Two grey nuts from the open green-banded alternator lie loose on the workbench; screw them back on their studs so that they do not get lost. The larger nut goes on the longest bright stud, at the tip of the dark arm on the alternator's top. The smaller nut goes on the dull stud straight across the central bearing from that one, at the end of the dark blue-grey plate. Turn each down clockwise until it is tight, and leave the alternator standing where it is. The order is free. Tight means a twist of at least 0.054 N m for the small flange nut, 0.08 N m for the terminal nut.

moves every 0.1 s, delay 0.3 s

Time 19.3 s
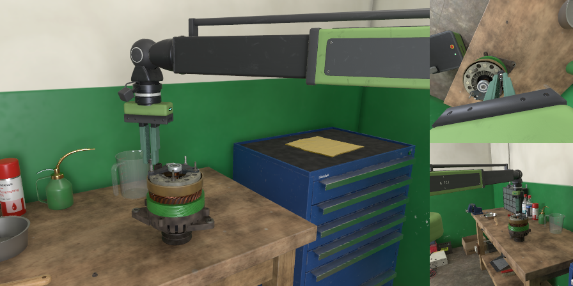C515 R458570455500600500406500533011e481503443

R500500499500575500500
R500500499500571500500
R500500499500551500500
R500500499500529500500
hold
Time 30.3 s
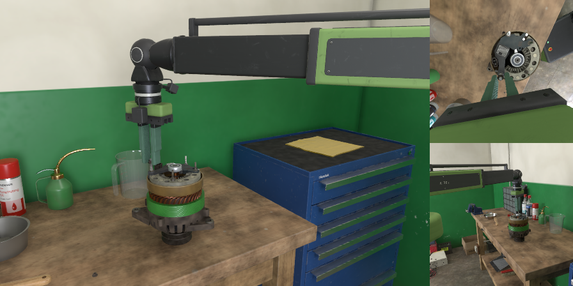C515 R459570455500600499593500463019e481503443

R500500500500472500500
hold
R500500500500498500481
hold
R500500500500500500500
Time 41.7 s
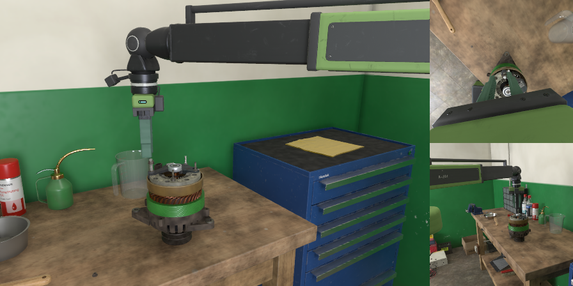C515 R457564452500600500486500599031e479497442

R485500482500454500500
R484500481500451500500
R484500479500448500500
R483500477500446500500
R483500477500444500500
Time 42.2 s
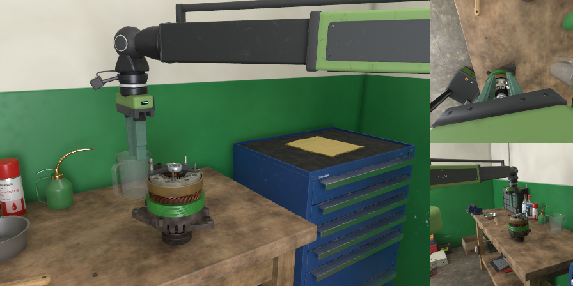C515 R451564446500600501435500576031e475497436

R483500477500443500500
R483500476499442500500
R483500475499442500500
R483500475499443500500
R484500475500444500500
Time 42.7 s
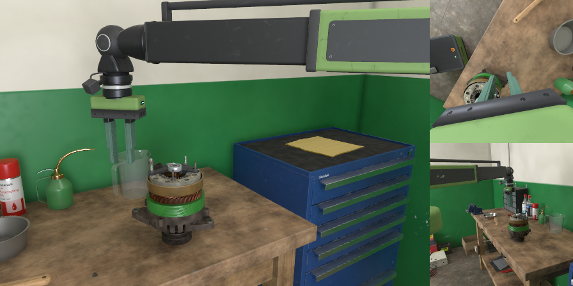C515 R444564437500600501400500509031e468497428

R485500477500446500500
R486500477500448500500
R487500478500451500500
R488500480500454500500
R489500481500458500500
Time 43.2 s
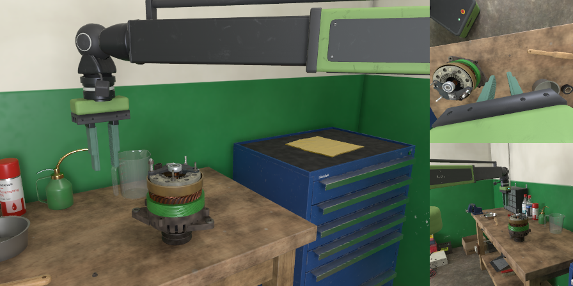C515 R438564427500600500424500435031e462497420

R490500483499463500500
R492500485499468500500
R493500488500473500500
R495500490500478500500
R496500492500484500500
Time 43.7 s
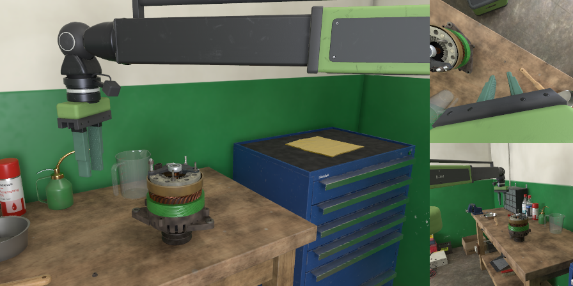C515 R433564419500600500476500403031e457497413

R497500495500490500500
R498500498500495500500
hold
R500500500
hold
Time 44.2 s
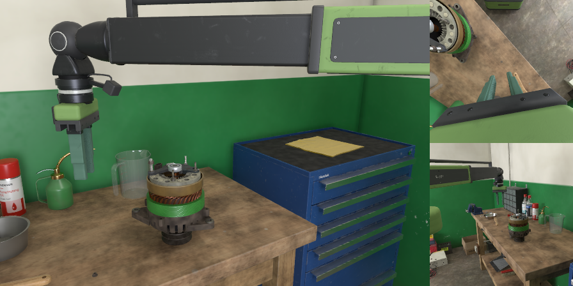C515 R431564415500600500502500400031e455497409

hold
R500501500
R500504500e501504500
R500510500e501510500
R500516500e501516500
R500523500e501522500
R500528500e501526500
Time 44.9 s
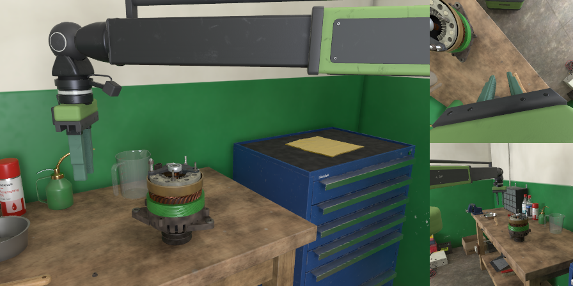C515 R431565415500600500503500400031e455497409

R500534500e501529500
R500536500e501530500
R500536500e501530500
R500537500e501530500
R500536500e501530500
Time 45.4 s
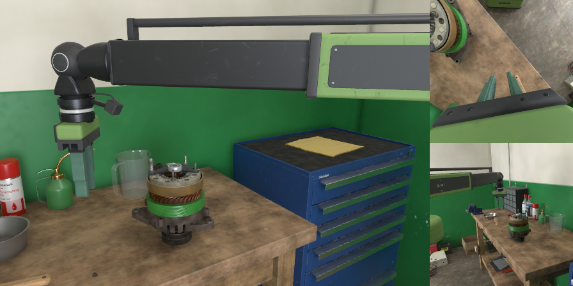C515 R431575415500600500503500400031e455506409

R500536500e501530500
R500536500e501530500
R500536500e501530500
R500537500e501530500
R500536500e501530500
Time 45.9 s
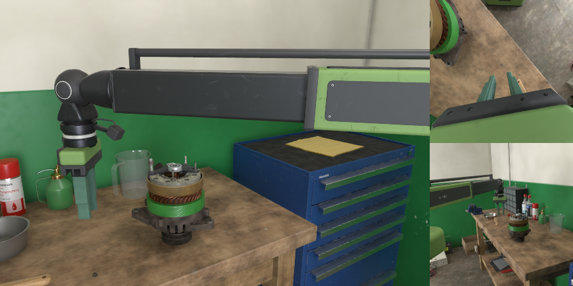C515 R431587415500600500503500400031e455518409

R500536500e501530500
R500536500e501530500
R500536500e501530500
R500536500e500530500
R500537500e500530500
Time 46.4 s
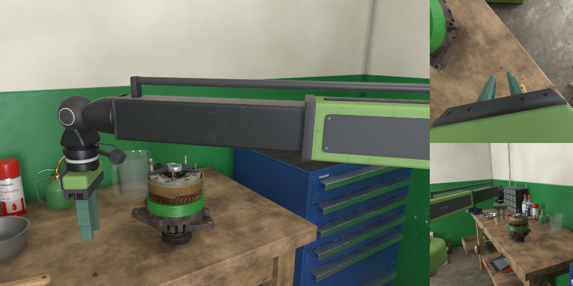C515 R431600415500600500503500400031e455531409

R500536500e500530501
R500535500e500530501
R500532500e500530501
R500527500e500527501
R500520500
